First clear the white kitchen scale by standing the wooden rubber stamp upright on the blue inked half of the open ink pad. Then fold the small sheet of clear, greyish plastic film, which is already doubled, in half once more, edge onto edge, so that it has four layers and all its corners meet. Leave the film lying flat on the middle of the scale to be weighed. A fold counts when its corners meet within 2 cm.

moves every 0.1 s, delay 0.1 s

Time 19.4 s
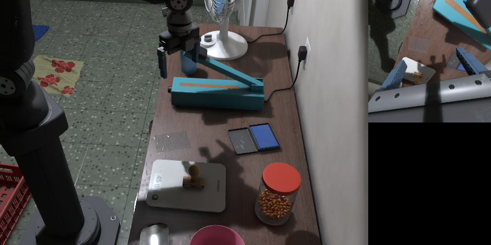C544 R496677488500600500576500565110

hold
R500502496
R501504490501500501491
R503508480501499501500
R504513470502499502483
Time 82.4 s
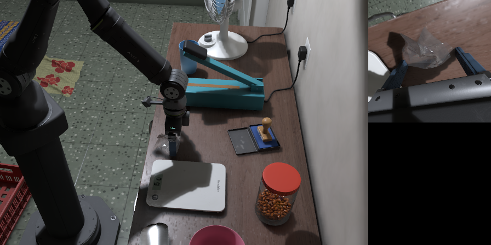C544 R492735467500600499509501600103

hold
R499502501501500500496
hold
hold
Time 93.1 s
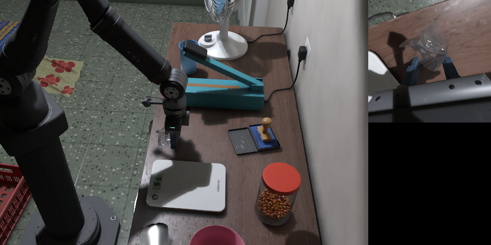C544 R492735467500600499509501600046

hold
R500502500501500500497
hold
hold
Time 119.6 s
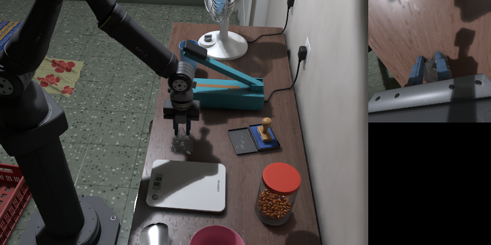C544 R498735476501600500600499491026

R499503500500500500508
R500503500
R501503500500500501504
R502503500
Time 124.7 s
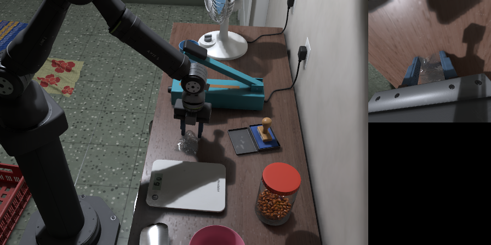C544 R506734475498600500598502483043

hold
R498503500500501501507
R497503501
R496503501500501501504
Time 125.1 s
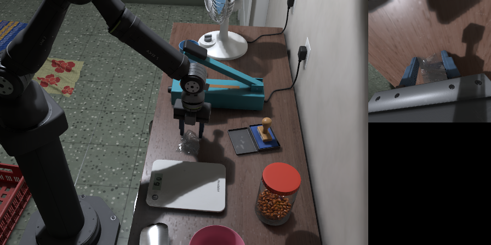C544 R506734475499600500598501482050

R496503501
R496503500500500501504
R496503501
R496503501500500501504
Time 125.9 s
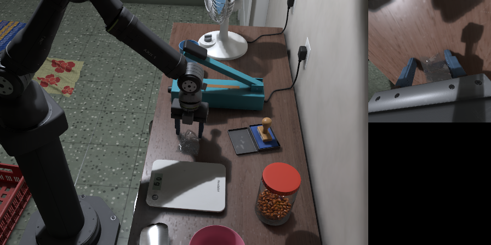C544 R504734475499600500598501481063

hold
R498501500501501506500
R498499500502501510500
R499498500503500511500
R499499500502500509489
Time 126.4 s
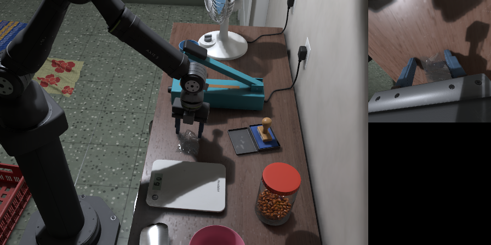C544 R503734475493600501598507481063

R502500499501499506500
R504502499501498504480
R505503498500497502500
R505502498500497501500
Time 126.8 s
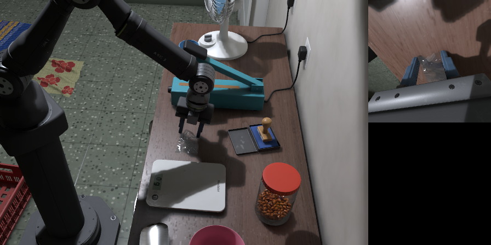C544 R504733475485599503597515482042

hold
hold
hold
R500502500500500500500
R500503500499500497500
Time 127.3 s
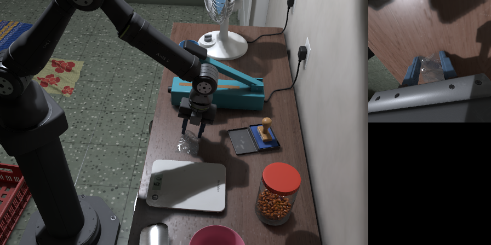C544 R506733475485599502598516485042

R500505500499500492500
R499505500498500490500
R499505500498500490500
R500504500499500493500
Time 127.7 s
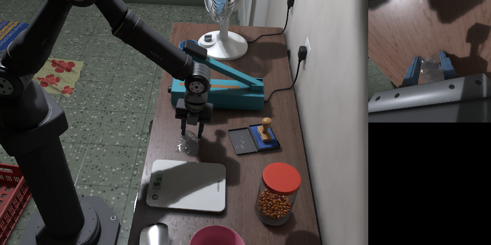C544 R506734475496600500599504485043

R499503500500500497503
hold
R498503501500501500507
R497503501
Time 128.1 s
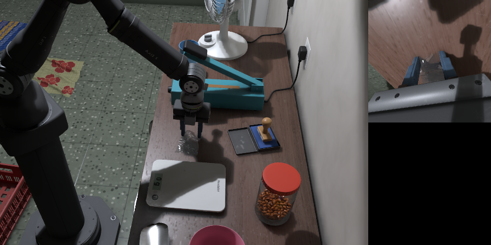C544 R506734475500600500599500484047

R497503501500501500504
R497503501
R497503501500501500508
R497503501
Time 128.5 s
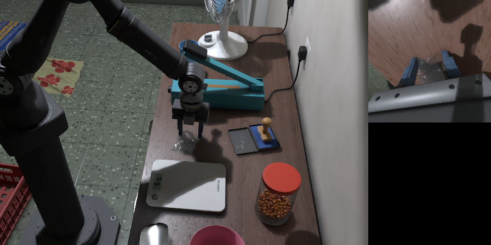C544 R505734475500600500599500483060

R497503501
R497503501
R497503501
R498503501500501500500
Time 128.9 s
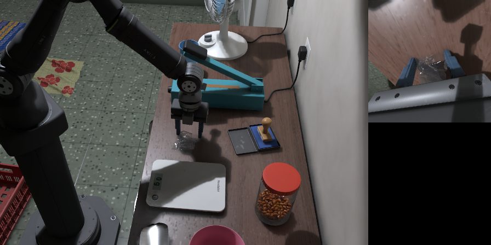C544 R504734475500600500598500483061

hold
R499503500
hold
hold
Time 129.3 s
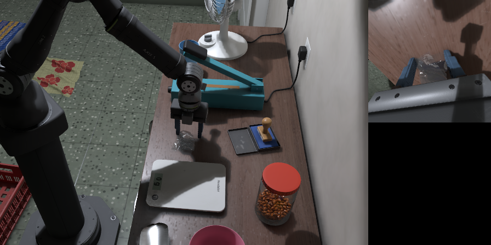C544 R504734475500600500598500482061

hold
R499501500499500495497
R499499500498500490500
R499498501498499489500
R499499501498499490500
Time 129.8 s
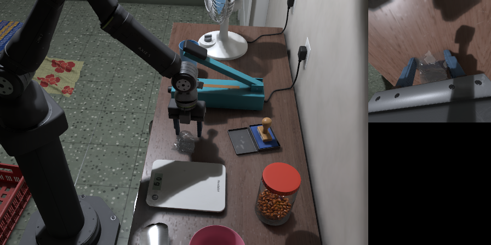C544 R503734475508600498598492482061

R497500501499498492490
R495501502499497494482
R494501502499496495500
R494501502499495495490
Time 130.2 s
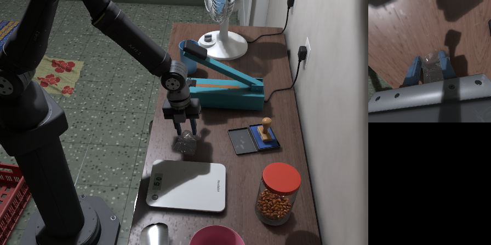C544 R502733476518598497597482486040

R493502502499494496500
R494502502500494498500
R496502501500496499500
hold
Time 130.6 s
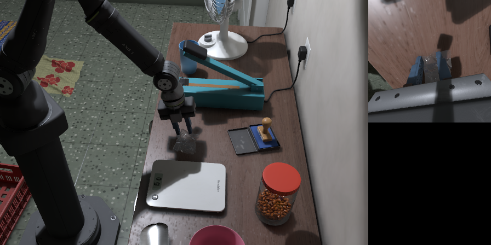C544 R500733477523597498597477493029

hold
R499502500500500501500
R499504500501500506500
R500505500501500512500
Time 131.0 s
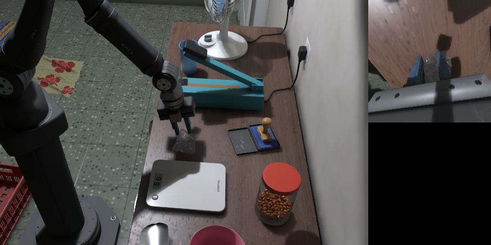C544 R499733476522598498597478494029

R500506500501500515500
R500506500501500515500
R499505500501500510500
R500504500500501505504
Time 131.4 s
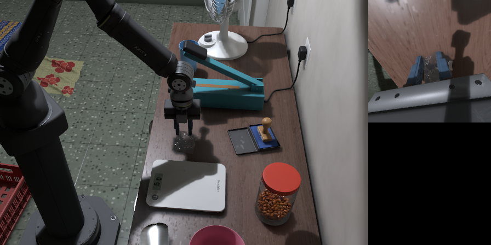C544 R500734476502600500600498494030

R501503500500501501500
R502503500500502500508
R502503499
R503503499500502500512
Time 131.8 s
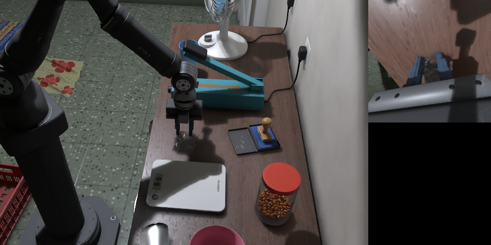C544 R500734476500600500600500492037

R502503499500503500500
R503503499500503499504
R503503499
R503503499500501500504
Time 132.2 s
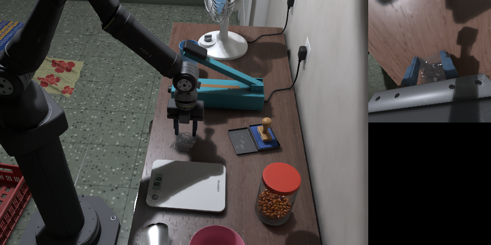C544 R501734476500600500599500489046

R503503499500502500500
R503503500500502500505
R503503500
R503503499500501499504
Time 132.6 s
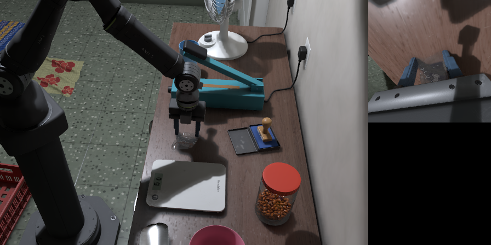C544 R502734476500600500599500487055

R503503499
R502503499500501500500
hold
hold
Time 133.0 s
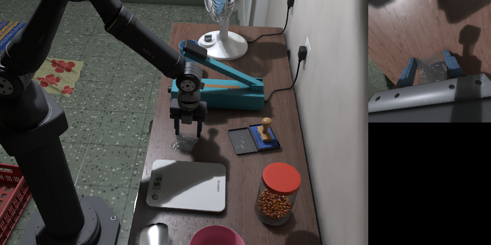C544 R503734476500600500599500486059

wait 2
R501498500
R500494500
R500489499
R498487498500501500500
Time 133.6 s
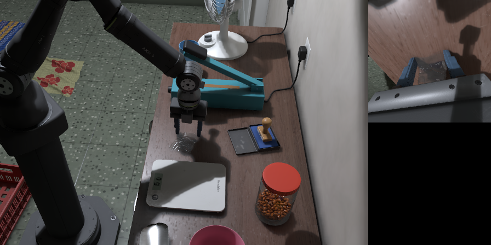C544 R503733476500600500599500486059

R496483495500502500500
R493481492500503500500
R493483492500503500500
R494487493
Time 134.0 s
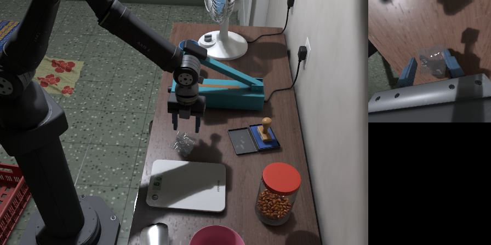C544 R501726473500600500599500483059

R496493496
R499497499500501500500
hold
R500500500
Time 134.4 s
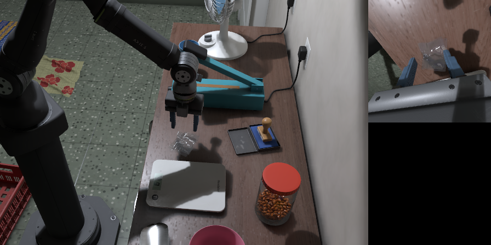C544 R500723472500600500598500481059

hold
hold
R503507501500501500500
R505513503500503500500
R507519504500504500500
